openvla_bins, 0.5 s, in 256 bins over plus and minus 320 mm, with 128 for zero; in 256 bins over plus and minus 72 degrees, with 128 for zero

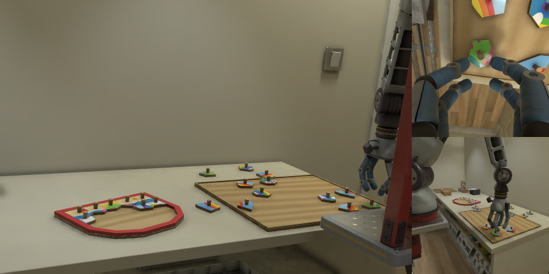R 493 146 1575, -9 98 20, -63 -21 75, 28, tips 18 -22 146, 18 22 147, -18 22 146, -18 -21 146. Camera 478, 9 -98 -20

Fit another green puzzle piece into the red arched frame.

127 136 131 128 128 128 40 128 130 128 128 126 128 128 126 128 128 130 128
